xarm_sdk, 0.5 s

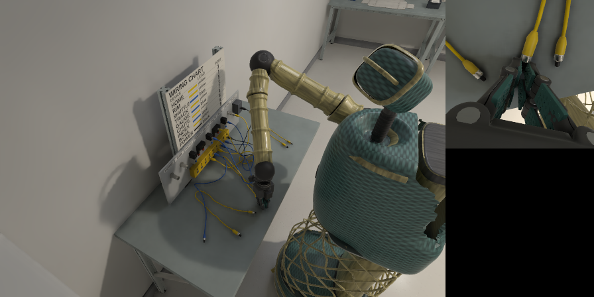R 392 105 19, -3 1 -100, -61 -80 1, 8. Base. Camera 192 824 1109, 35 -63 -70, -90 -44 -5
arm.set_servo_cartesian([391.6, 105.3, 18.7, 179.3, 2.0, -37.3])
arm.set_gripper_position(58)
base.move(0.0, 0.0, 0.0)

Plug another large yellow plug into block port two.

arm.set_servo_cartesian([396.7, 111.2, 18.5, 179.7, 2.2, -40.0])
arm.set_gripper_position(173)
